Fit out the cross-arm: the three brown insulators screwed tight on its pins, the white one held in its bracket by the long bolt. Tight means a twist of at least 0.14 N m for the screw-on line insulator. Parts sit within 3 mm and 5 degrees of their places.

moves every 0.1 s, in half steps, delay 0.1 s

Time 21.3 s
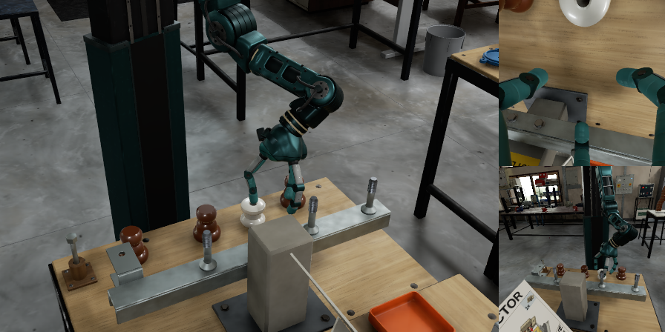C534 R520689497492595469600507498084t500450653i544525652m457525653e494617555

R500480498519482494500
R500480498515484494500
R498484498513488494500
R496486498509490495500
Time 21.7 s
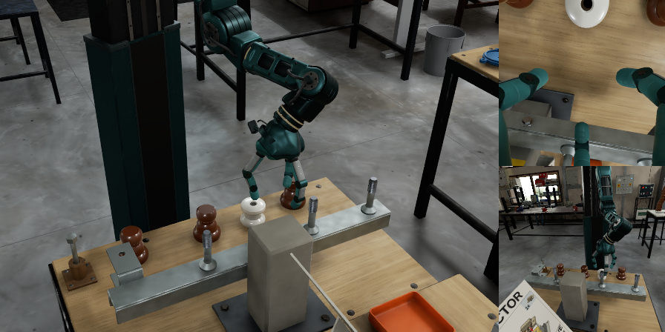C534 R521684497502599487599500514084t500450653i544525652m457525653e491617553

R498490498506492497500
R498494500504496500500
hold
hold
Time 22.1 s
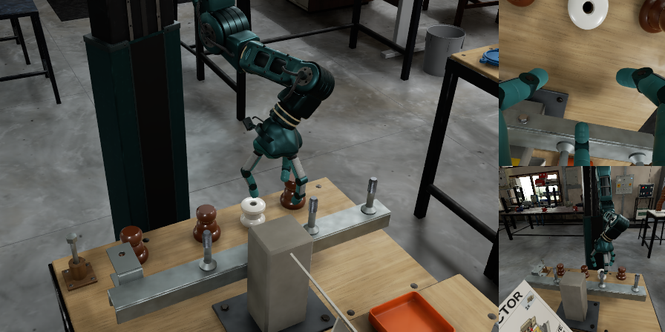C534 R520682497505600493598497520084t500450653i544525652m457525653e490618552

hold
R493510511500472500500
R484520522502442502500
R476526533502418504500
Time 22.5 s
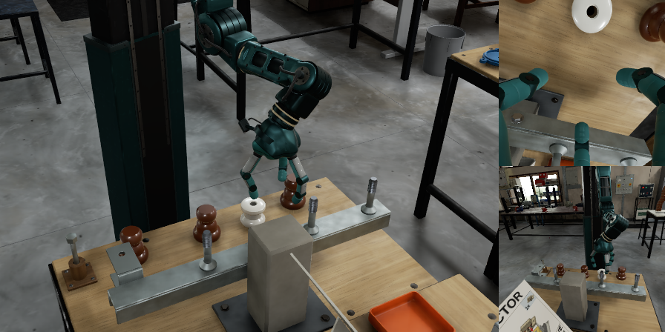C534 R519684498505600494594497534084t500450653i544525652m457525653e489619554

R474530539502400504500
R470534542501394506500
R470536542501394506500
R474532539498400504500
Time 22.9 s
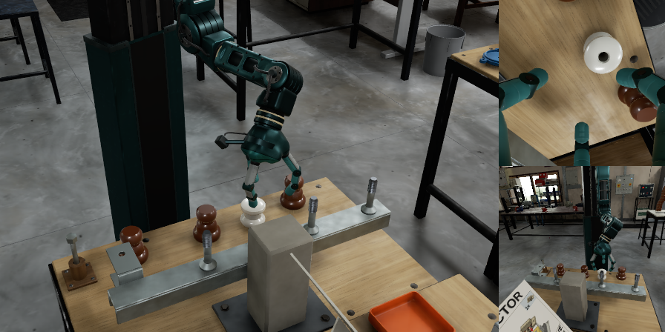C534 R513690507503600500545499589084t500450653i544525652m457525653e476624568

R477528533498412502500
R483522526498434502500
R488514517498456502500
R493508509498476500500
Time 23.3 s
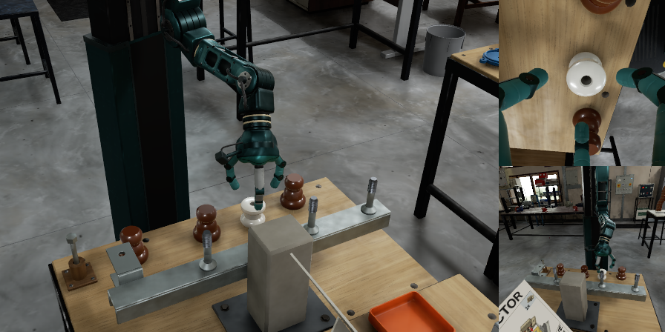C534 R509696513500600500488500599084t500450653i544525652m457525653e465625579

hold
hold
hold
R498514500t500503500i497499500m502499500
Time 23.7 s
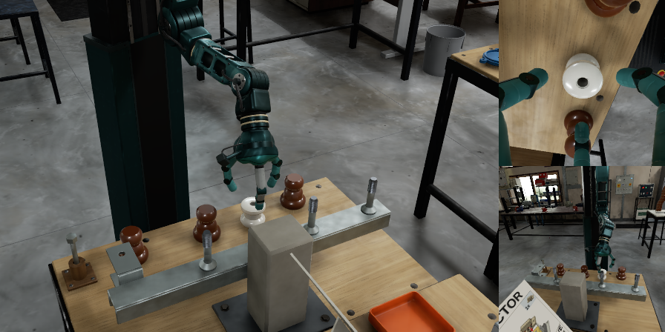C534 R508696514500600499481501598084t500450653i544525652m457525653e464625581

R496528500i496498500m504498500
R498532500t500513498i483490497m517490497
R500532500t500503500i497498500m503499500
R500528500
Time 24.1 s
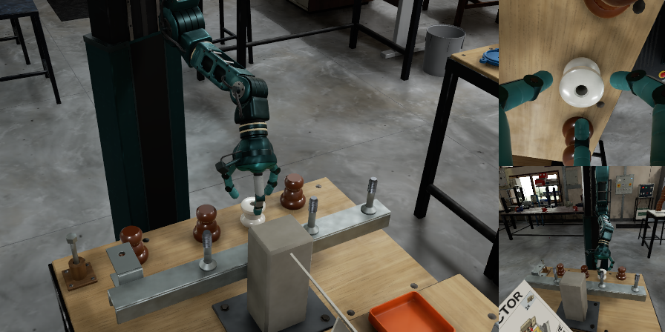C534 R507701514500600499481501598071t500455652i538522652m463522652e464625581

R498522500502500500500
R498514500
R500504500
hold
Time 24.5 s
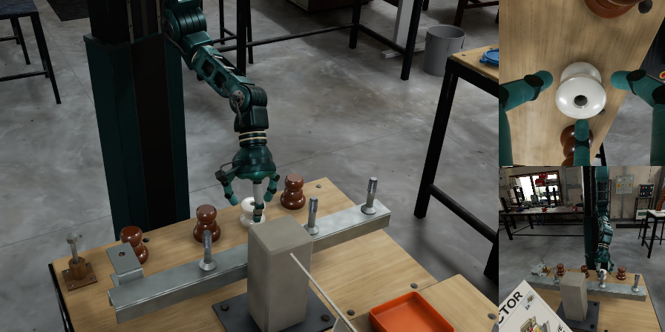C534 R507706514500600501481500598073t500455653i538522652m461522653e465625579

hold
Rt500503500i498499500m502499500
Rt500509500i493496500m507496500
Rt500512500i490494500m510494500
Rt500504500i497498500m504498500
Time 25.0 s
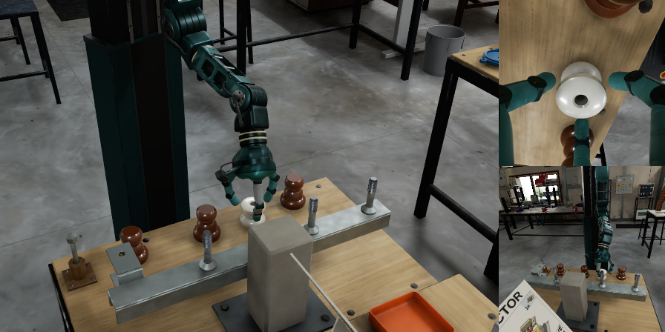C534 R507706514500600500481500598063t500461653i535520652m465520653e465625579

Rt500508498i490494498m511494497
Rt500518493i479488491m522487491
Rt500528488i467481482m533481482
Rt500528487i467481481m533481481
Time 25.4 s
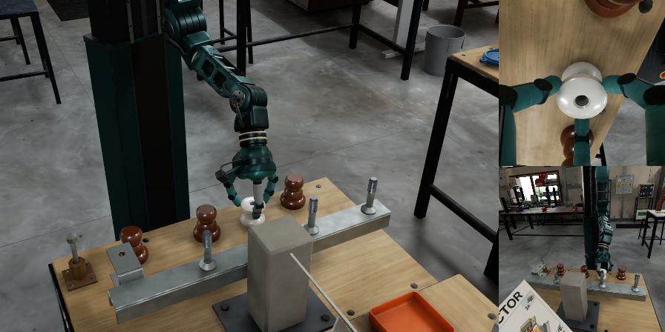C534 R507706514500600500481500598051t500466652i529517651m471517652e465625579

R500494500t500527488i468481482
R500466498t500526489i468482483m532482483
R496434496500502500500
R480408486500508500500
